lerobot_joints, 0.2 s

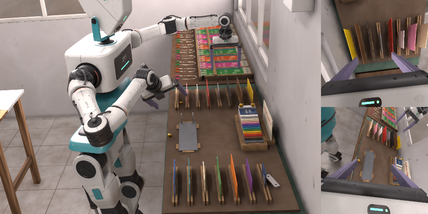R joints 70 57 -62 137 -90 60 -33, 353 -36 252, 17 69 -70, 90 19 40, 128. L joints 92 60 -85 63 88 -97 -75, 519 509 189, 0 0 -100, -98 -22 0, 128. Torso joints 401. Base. Camera 783 -1562 1039, -27 85 -46, 96 26 -7
{"right_j1.pos": 70.5, "right_j2.pos": 57.1, "right_j3.pos": -61.7, "right_j4.pos": 136.7, "right_j5.pos": -89.6, "right_j6.pos": 60.2, "right_j7.pos": -33.2, "right_grip.pos": 100, "left_j1.pos": 92.3, "left_j2.pos": 60.4, "left_j3.pos": -85.1, "left_j4.pos": 62.8, "left_j5.pos": 87.9, "left_j6.pos": -96.6, "left_j7.pos": -75.0, "left_grip.pos": 100, "t1.pos": 401.1, "forward.pos": 0.0, "left.pos": 0.0, "turn_left.pos": 0.0}

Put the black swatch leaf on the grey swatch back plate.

{"right_j1.pos": 78.5, "right_j2.pos": 49.3, "right_j3.pos": -71.7, "right_j4.pos": 137.2, "right_j5.pos": -103.2, "right_j6.pos": 62.9, "right_j7.pos": -29.3, "right_grip.pos": 100, "left_j1.pos": 92.4, "left_j2.pos": 60.4, "left_j3.pos": -85.1, "left_j4.pos": 62.7, "left_j5.pos": 87.9, "left_j6.pos": -96.7, "left_j7.pos": -75.1, "left_grip.pos": 100, "t1.pos": 400.1, "forward.pos": 0.0, "left.pos": 0.0, "turn_left.pos": 0.0}
